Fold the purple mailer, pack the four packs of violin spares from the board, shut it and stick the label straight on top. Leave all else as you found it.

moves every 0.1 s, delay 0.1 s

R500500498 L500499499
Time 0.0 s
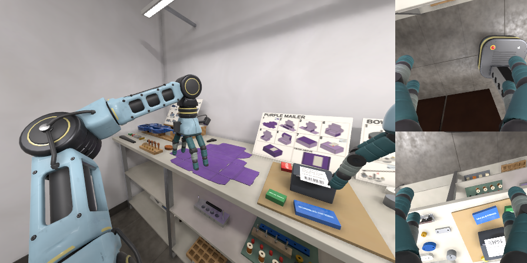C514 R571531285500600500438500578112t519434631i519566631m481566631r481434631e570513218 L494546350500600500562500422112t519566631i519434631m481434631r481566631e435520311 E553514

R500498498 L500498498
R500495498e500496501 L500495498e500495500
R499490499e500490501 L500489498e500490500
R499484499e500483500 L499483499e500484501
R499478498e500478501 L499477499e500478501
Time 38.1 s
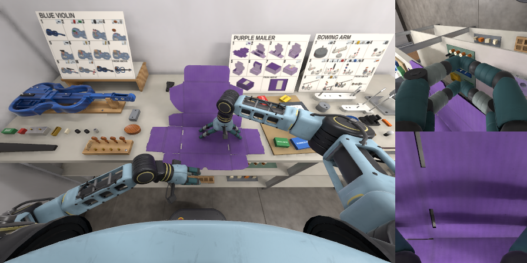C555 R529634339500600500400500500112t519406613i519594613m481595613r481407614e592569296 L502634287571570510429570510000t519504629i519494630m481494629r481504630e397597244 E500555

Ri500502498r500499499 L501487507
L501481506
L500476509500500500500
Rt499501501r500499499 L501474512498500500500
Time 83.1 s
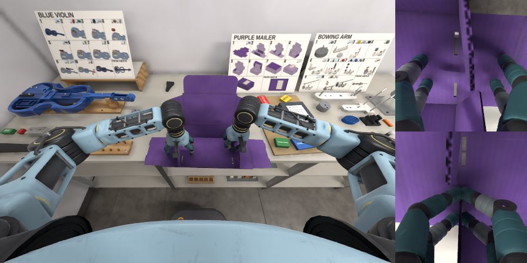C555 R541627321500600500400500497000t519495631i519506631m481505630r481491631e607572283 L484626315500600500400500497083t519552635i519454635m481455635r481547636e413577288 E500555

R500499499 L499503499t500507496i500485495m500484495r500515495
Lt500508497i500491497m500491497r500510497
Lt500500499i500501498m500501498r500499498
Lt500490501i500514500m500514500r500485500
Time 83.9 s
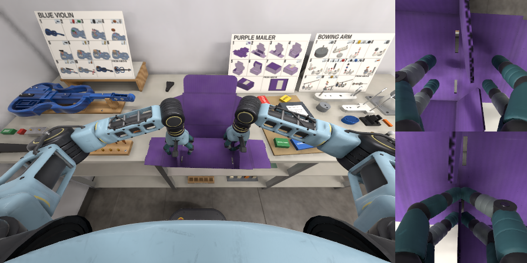C555 R541627321500600500400500497000t519495631i519506631m481505630r481491631e607572283 L483625315500600500400500497071t519547633i519460633m481460633r481540634e412577288 E500555

R502502499 L501494498t500491499i500507498m500507498r500494498
Lt500489500i500510499m500510499r500491499
Lt500489500m500511500r500490500
L500499500t500489500i500511500m500511500r500490500
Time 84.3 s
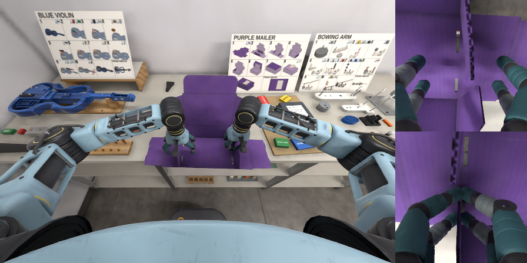C555 R541627321500600500400500497000t519495631i519506631m481505630r481492631e607572283 L484623315500600500400500497081t519549631i519451631m481451631r481549632e413576288 E500555

Lt500489500i500512500m500512500r500489500
Lt500489500i500512500m500511500r500489500
Lt500488500i500512500m500512500r500489500
L500500499t500488500i500512500m500512500r500488500
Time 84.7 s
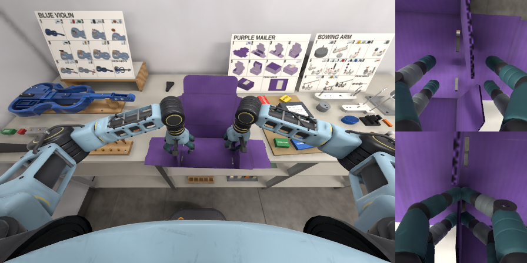C555 R541627321500600500400500497000t519495631i519506631m481505630r481492631e608572283 L484623315500600500400500497057t519536631i519463631m481463631r481538632e413576288 E500555

Lt500488500i500512500m500512500r500488500
Lt500487500i500512500m500513500r500487500
Lt500488500i500512500m500513500r500502500
Lt500494500i500507500m500506500
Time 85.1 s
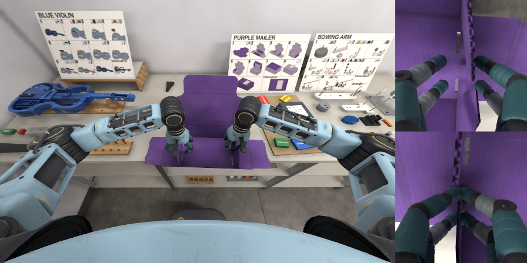C555 R541627321500600500400500497000t519495631i519506631m481505630r481492631e608572283 L484623315500600500400500497029t519522631i519476631m481477631r481526632e413576288 E500555

Lt500496500i500506500m500506500
Lt500497499i500503499m500504499r500492499
Lt500493497i500509496m500510496r500483496
Lt500499500i500502500m500501500r500489500
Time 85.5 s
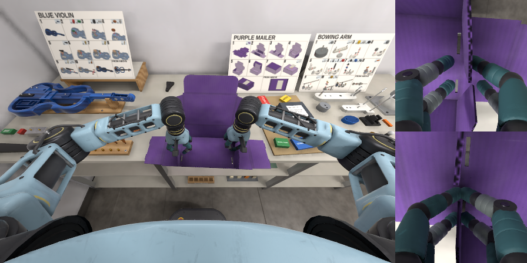C555 R541627321500600500400500497000t519495631i519506631m481505630r481492631e607572283 L484623315500600500400500497014t519514631i519484631m481485631r481529632e413576288 E500555

Lt500499500i500502500m500502500r500498500
Lt500496499i500506499m500506498r500497499
Lt500496498r500496498
Lt500502501i500498501m500497501r500495501
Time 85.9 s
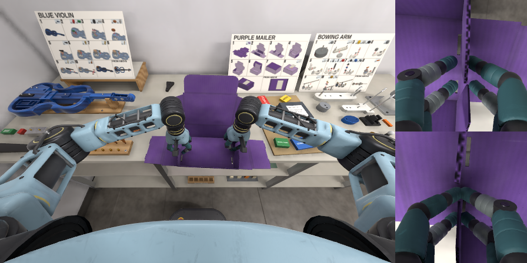C555 R541627321500600500400500497000t519495631i519506631m481505630r481492631e608572283 L484623315500600500400500497008t519512631i519488630m481488630r481519631e413576288 E500555

Lt500502501i500496501m500500502r500498501
Lt500503501r500498501
Li500498501r500496500
Lm500504500
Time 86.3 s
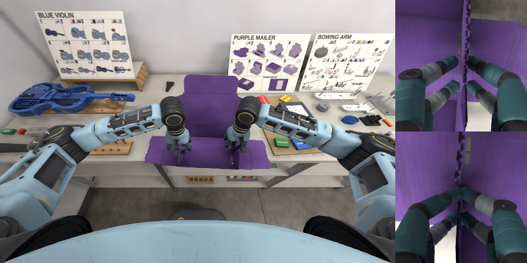C555 R541627321500600500400500497000t519495631i519506631m481505630r481492631e607572283 L484623315500600500400500497007t519511631i519488630m481491631r481515631e413576288 E500555

Li500499500m500504500r500496500
Li500499500r500496500
Lr500496500
Lt500499500i500502499m500502499r500498499
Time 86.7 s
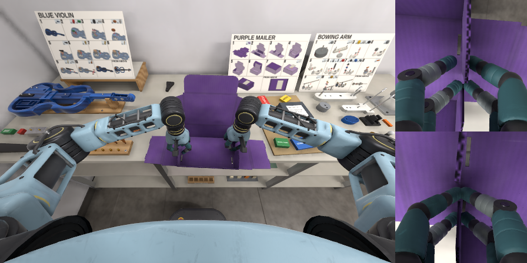C555 R541627321500600500400500497000t519495631i519506631m481505630r481492631e608572283 L484623315500600500400500497010t519512631i519487631m481495631r481511631e413576288 E500555

Lt500496499i500508498m500507497r500493497
Lt500495498i500508497m500508496
Li500507498r500492497
Lt500497499m500508497
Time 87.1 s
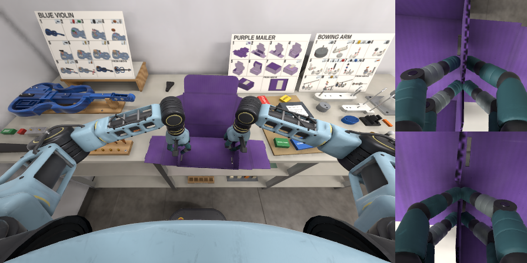C555 R541627321500600500400500497000t519495631i519506631m481505630r481492631e608572283 L484623315500600500400500497001t519509630i519492629m481496630r481509631e413576288 E500555

Lt500497499i500505498m500508496r500491496
Lt500495498i500507497m500508496r500491496
L499500500m500510495r500490495
Lt500495498i500508497m500511495r500489495
Li500507497m500510495
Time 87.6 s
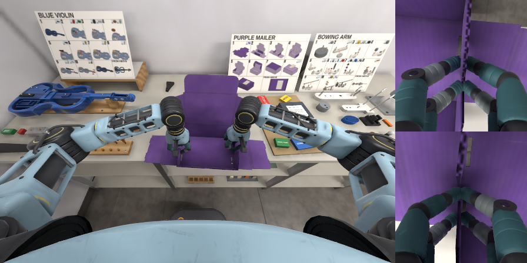C555 R541627321500600500400500497000t519495631i519506631m481505630r481492631e608572283 L484623315500600500400500497000t519508629i519493629m481498630r481508630e413576288 E500555

hold
L500500499
Rt500509495i500485492m500486492r500516492 Lt500492496i500513494m500516491r500484492
Rt500500498i500496497m500497497r500506496 Lt500487494i500519489m500522486r500478487
Rt500488500i500510500m500511500r500492500 Lr500478487
Rt500484501i500516501m500516501r500486501
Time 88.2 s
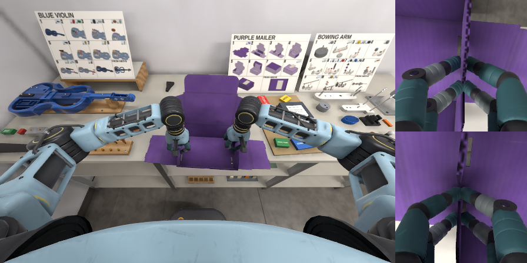C555 R541627321500600500400500497000t519494630i519506630m481506630r481492631e607572283 L484623315500600500400500497000t519508629i519494629m481499630r481508630e413576288 E500555

Rm500517501r500485501 Lr500477487
Rm500511501r500490501
Ri500505500m500504500r500496500
hold
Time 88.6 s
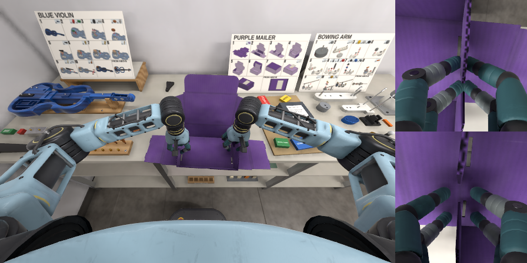C555 R541628321500600500400500497023t519480631i519519631m481520631r481479631e607572283 L484623315500600500400500497000t519508629i519494629m481498630r481508630e413576288 E500555

R500497500500501500500 L500500501501502500500t500493497i500511495m500513493r500486494
R500492501500503500500r500501500 L499501503501505500500t500499500i500501500m500501500r500499500
R501487502500505500500 L499503505500507500500t500502500i500498500m500498500r500502500
R501484503500506500500 L499507504500506500500t500504500i500496500m500496500r500504500
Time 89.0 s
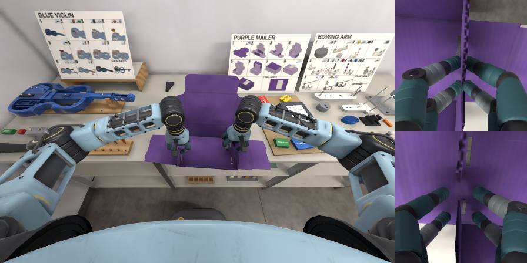C555 R541626322500600500400500499027t519478631i519522631m481522631r481478631e607572283 L484623315500600501400500500000t519508630i519493629m481498630r481509631e413576288 E500555

R501485502500505500500 L499511503t500501500i500500499m500499500r500501500
L499514501t500502500i500498500m500497500r500503500
L500514499t500514501i500486501m500481501r500513500
R500498499 L500514499t500527501i500472502m500468501r500525500
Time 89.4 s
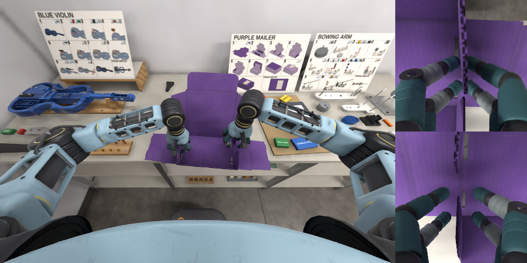C555 R542622322500600500400500504028t519478631i519522631m481522631r481478631e608570284 L483627316500600500400500504004t519511630i519491629m481495630r481512631e413577288 E500555

Rt500505500i500495500m500495500r500505500 L500513499t500536501i500462502m500459501r500535500
L500513499t500536501i500459501m500458500r500539500
Rt500505500i500495500r500505500 L499514499t500525500i500467499m500461498r500534499
Rt500505500i500495500m500495500r500506500 L500514499i500468497m500464495r500528496
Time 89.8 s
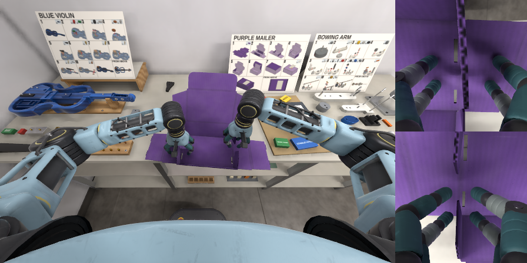C555 R542622323500600500400500504021t519482631i519519631m481519631r481481631e608570284 L483629317500600501400500504067t519546632i519464632m481464632r481541632e413578288 E500555

Rt500505500i500495500m500495500r500505500 L501514499499500501500t500505499i500468495m500481496r500520495
Rt500505500i500495500r500505500 Lt500503499i500465493m500498499r500513496
Rt500505500i500495500m500495500r500506500 Lt500503500i500469492m500506502r500500501
Rt500505500i500495500m500495500r500505500 Li500484494r500493503
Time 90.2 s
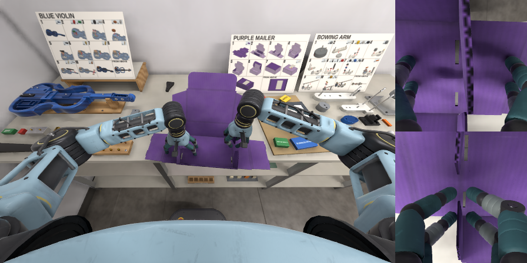C555 R541622323500600500400500504009t519488631i519513631m481514631r481487631e607570285 L483630317499600499400499504112t519563630i519432629m481434629r481570628e413578288 E500555

Rt500505500i500495500r500506500 Li500495498m500507503r500490503
Rt500506500i500495500m500495500r500506500 Lt500494502i500511505m500510503r500491503
Rt500504500i500495500m500495500 Lt500491502i500521508m500516504r500487504
R498501498t500501499i500499499m500499499r500502499 Lt500487503i500526509m500522505r500482505
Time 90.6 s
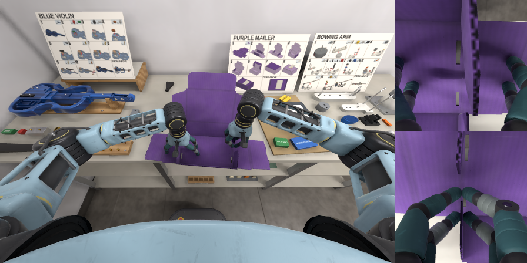C555 R541622323500600500400500504000t519494632i519508631m481510631r481493632e607570285 L484630317499600500400499504112t518563630i519427627m481434629r481565630e413578288 E500555

R497503496t500505497i500491496m500491496r500510495 Lt500486503i500523507m500522505r500482505
R497505494t500513492i500479488m500480488r500521487 Lt500488503i500519505m500519505r500485504
R497506494t500520487i500469479m500469480r500531478 Lt500491502i500514503m500514503r500488503
R498507494t500521486i500468477m500468477r500533476 L498511499t500493502i500511503m500511503r500491503
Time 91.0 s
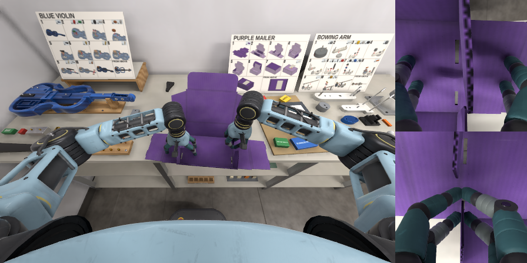C555 R541623322500600500400500504000t519496630i519506630m481508630r481494631e607571284 L484630317500600500400500504108t518560631i519436631m481440631r481562631e413578288 E500555

R498507494m500468478 Lt500494501i500508502m500509502r500492502
R498508494 Lt500495502i500506502m500507502r500494502
R498508494 Lt500496502i500505502m500506502r500495502
R498506495t500520488 Lt500497501i500504501m500504501r500496501
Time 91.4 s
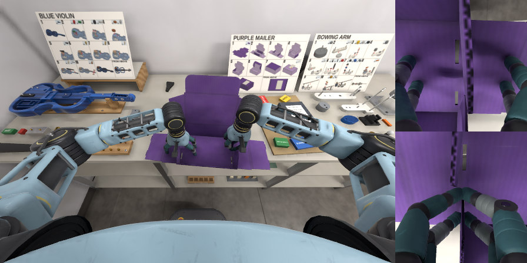C555 R541625320500600501400500504000t519497629i519506630m481507630r481495630e607572284 L484630317500600501400500504108t518560631i519437631m481440631r481562631e413578288 E500555

hold
Lt500495501i500508502m500508502r500492502
Li500507502m500507502r500493502
Lt500496502i500505502m500505502r500495502
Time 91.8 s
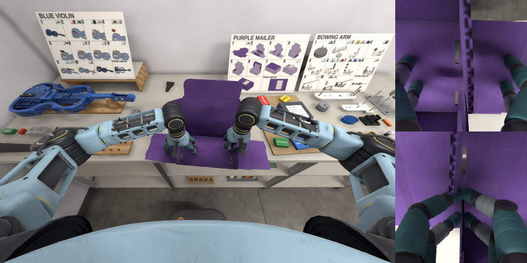C555 R541626319500600501400500504000t519497629i519506630m481507630r481495630e608572283 L484630317500600500400500504108t518561631i519437631m481440630r481563631e413578288 E500555

Lt500497501m500504501r500496501
R499502499 Lt500498501i500503501m500503501r500497501
R499504499 Lt500497501i500504501r500496501
R499506499 L498508500t500498501r500497501
R499507499 L499501502500501500500t500499501i500502501m500501501r500498501
R499506500 L499494504500502500500t500501501i500501501m500498501r500500501
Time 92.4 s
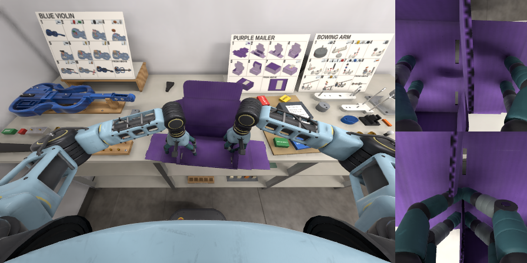C555 R541627319500600501400500504000t519497629i519506630m481507630r481495630e608572283 L483630317500600500400500504108t518561631i519437631m481440630r481563631e413578288 E500555

R499505500 L500487504t500502500r500501500
L500481503500502499500t500497500i500505501m500505501r500496501
L500478500t500488502i500517504m500519503r500483504
L499481498t500497500i500502500m500503500r500497500
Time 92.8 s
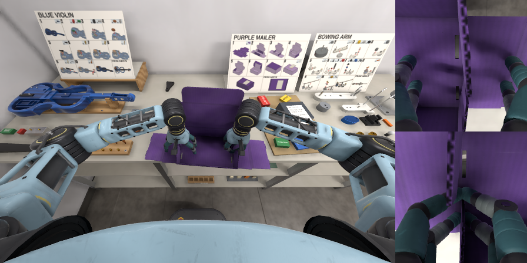C555 R541628319500600501400500504000t519497629i519506630m481507630r481495630e608573282 L484627318500600500400500506107t519561631i519438631m481439631r481562631e414577288 E500555

Lt500495501i500508501m500508501r500492501
L499495499t500488501i500519501m500518501r500481501
Lt500500499i500498499m500499499r500502499
Lt500495500i500507500m500508500r500493500
